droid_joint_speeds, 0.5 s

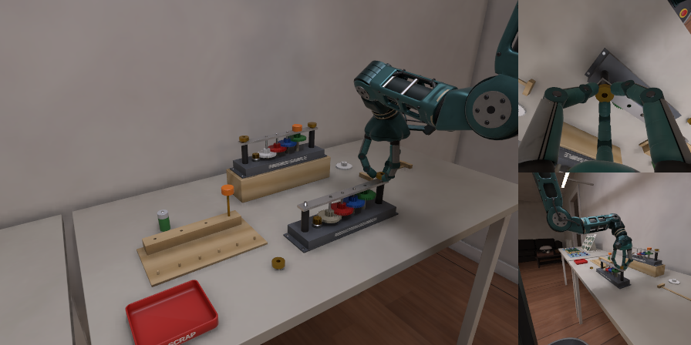R joints -2 3 95 -39 -90 -104, 412 -58 909, -1 0 -100, -22 98 0, 20, tips 0 -18 152, 16 9 151, -16 9 152. Torso joints 840. Base. Camera -151 546 1257, 83 -39 -40, -44 -90 -3

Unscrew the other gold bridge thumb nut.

[0.11, -0.18, 0.20, 0.35, 0.62, -0.95, 0.96, 0.000, -0.004, 0.002, 0.002, 0.001, 0.002, -0.005, 0.001, 0.004, 0.000, 0.000, 0.000, 0.000]
